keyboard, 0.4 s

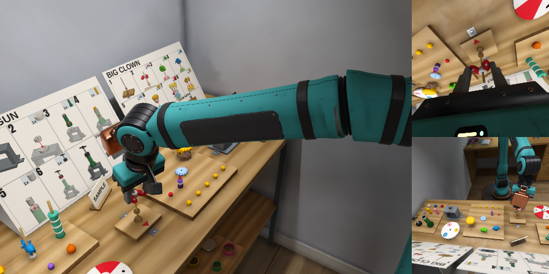R -173 546 600, -20 95 22, -73 0 -69, 43. Camera 645, 0 54 84, 100 1 0

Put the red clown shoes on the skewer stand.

> f35 x6
